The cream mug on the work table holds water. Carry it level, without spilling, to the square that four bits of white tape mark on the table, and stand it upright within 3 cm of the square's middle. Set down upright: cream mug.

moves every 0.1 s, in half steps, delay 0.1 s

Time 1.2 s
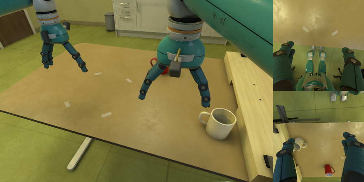C539 R520561323500600500404500527126t500425646i512574647m488574647e537521252 L434569374500600500596500474126t500575645i512426647m488426647e362528369

hold
R510502502502496500500
R523506506504490501500
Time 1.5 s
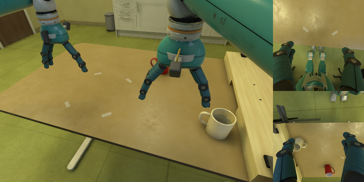C539 R520561323500600500404500527126t500425646i512574647m488574647e537521252 L434569374500600500596500474126t500575645i512426647m488426647e362528369

R542512513508482501500
R560516518511472504500
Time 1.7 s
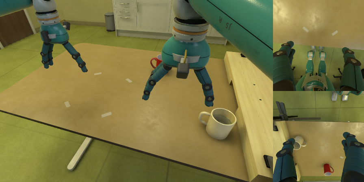C539 R523562324500600502402499522126t500425646i512574647m488574647e538523252 L434569374500600500596500474126t500575645i512426647m488426647e362528369

R575520521513466504500
R587524523516464503500
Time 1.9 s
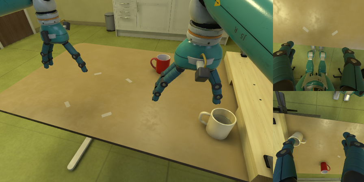C539 R531564326497600507401496510126t500425646i512574647m488574647e539528251 L434569374500600500596500474126t500575645i512426647m488426647e362528369

R591528524516462503500
R589530524518460503500
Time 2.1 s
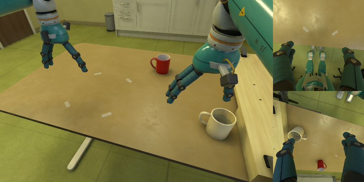C539 R540567329494599512400494496126t500425646i512574647m488574647e540532251 L434569374500600500596500474126t500575645i512426647m488426647e362528369

R583532525518460503500
R579534526516464503500
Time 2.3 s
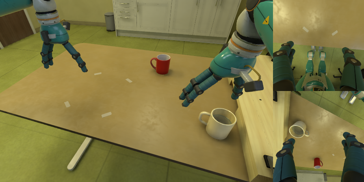C539 R550570331490598517402493480126t500425646i512574647m488574647e541535251 L434569374500600500596500474126t500575645i512426647m488426647e362528369

R581534526516464501500
R582538528518462501500
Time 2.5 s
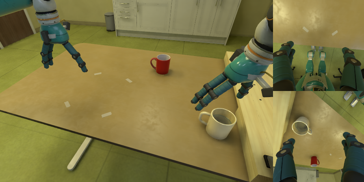C539 R558574334486597521406493467126t500425646i512574647m488574647e541535253 L434569374500600500596500474126t500575645i512426647m488426647e362528369

R578550530518462503500
R570562528516462503500
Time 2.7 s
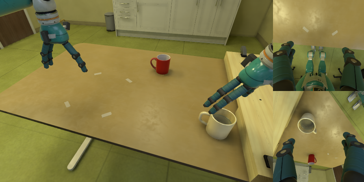C539 R567578337481595525412495453126t500425646i512574647m488574647e542541258 L434569374500600500596500474126t500575645i512426647m488426647e362528369

R554566526514462502500 L500500500
R535562522514468502500
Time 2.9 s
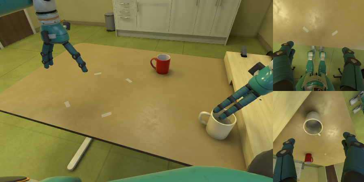C539 R574585340475593527420496441126t500425646i512574647m488574647e542547267 L434569374500600500596500474126t500575645i512426647m488426647e362528369

R520554516510476500500
R508538510506484499500
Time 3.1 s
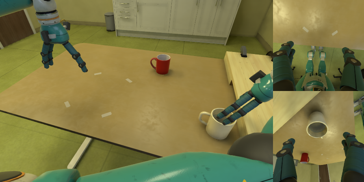C539 R577592342471591529427498432126t500425646i512574647m488574647e541551274 L434569374500600500596500474126t500575645i512426647m488426647e362528369

R503518507504492499500
R502508502
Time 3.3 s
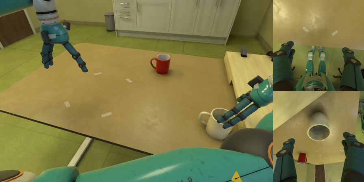C539 R577595343469591529431499428126t500425646i512574647m488574647e540553278 L434569374500600500596500474126t500575645i512426647m488426647e362528369

R500502500
R500500500500500500500
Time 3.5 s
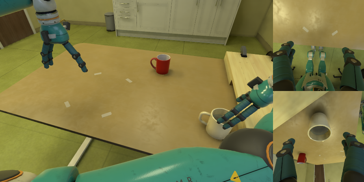C539 R577596343470591529431500428126t500425646i512574647m488574647e540553278 L434569374500600500596500474126t500575645i512426647m488426647e362528369

hold
hold
R496512501t500505500i500495500m500495500
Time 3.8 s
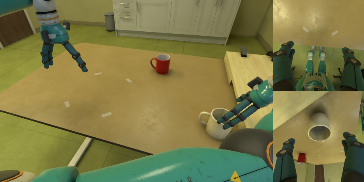C539 R578596343470591529431500428126t500425646i512574647m488574647e540553278 L434569374500600500596500474126t500575645i512426647m488426647e362528369

R493526503t500509500i500491500m500491500
R491540503t500512500i500489500m500489500
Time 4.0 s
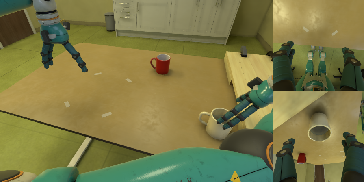C539 R577597344470591529431500428126t500426646i512573647m488573647e540554277 L434569374500600500596500474126t500575645i512426647m488426647e362528369

R491548505t500504501i500498501m500498501
R489548506t500514503i500490502m500490502
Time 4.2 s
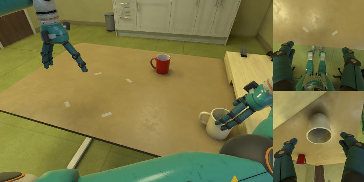C539 R576601344470591529431500428114t500434646i512565647m488565647e540556276 L434569374500600500596500474126t500575645i512426647m488426647e362528369

R491544507t500502499i500494499m500494499
R493536507t500506499i500492499m500492499
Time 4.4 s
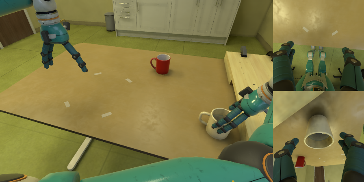C539 R575606344470591529431500428110t500437647i512564648m488564648e540558276 L434569374500600500596500474126t500575645i512426647m488426647e362528369

R495528503t500504497i500493498m500493498
R498518502t500507499i500492499m500492499
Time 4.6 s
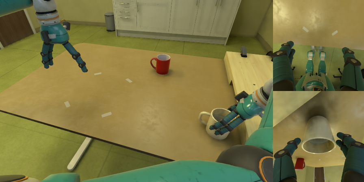C539 R574610345470591529431500428099t500441646i512557647m488557647e539560276 L434569374500600500596500474126t500575645i512426647m488426647e362528369

R500510500t500507500i500496500m500496500
R500506500t500500501i500497500m500497500
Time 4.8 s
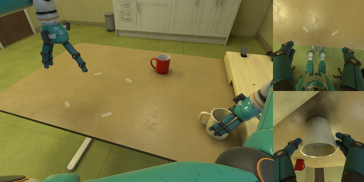C539 R574612345470591529431500428090t500445645i512552647m488552647e539561275 L434569374500600500596500474126t500575645i512426647m488426647e362528369

Rt500511500i500488500m500488500
Rt500501500i500498500m500498500
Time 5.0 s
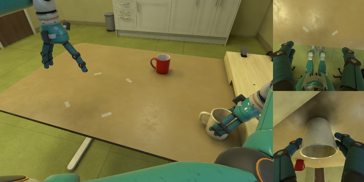C539 R574613345470591529431500428086t500448646i512551647m488551647e539562276 L434569374500600500596500474126t500575645i512426647m488426647e362528369

Rt500505499i500497500m500497500
Rt500500499i500497500m500497500
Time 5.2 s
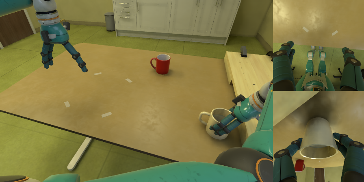C539 R574613345470591529431500428076t500452646i512545647m488545647e539562276 L434569374500600500596500474126t500575645i512426647m488426647e362528369

Rt500516499i500485499m500485499
Rt500529495i500474496m500475496
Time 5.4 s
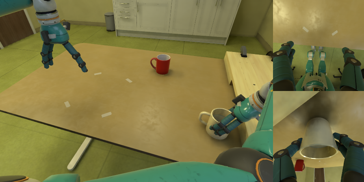C539 R574613345470591529431500428076t500452645i512545647m488544647e539562276 L434569374500600500596500474126t500575645i512426647m488426647e362528369

Rt500536493i500471495m500471495
hold
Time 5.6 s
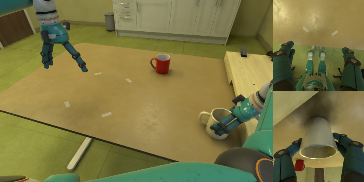C539 R574613345470591529431500428072t500454645i512543646m488542646e539562276 L434569374500600500596500474126t500575645i512426647m488426647e362528369

Rt500538490i500468493m500469493
hold
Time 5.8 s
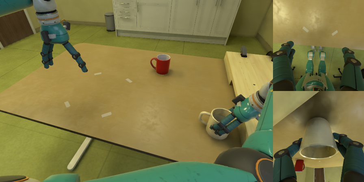C539 R574613345470591529431500428071t500454645i512543646m488542646e539562276 L434569374500600500596500474126t500575645i512426647m488426647e362528369

hold
R500492500
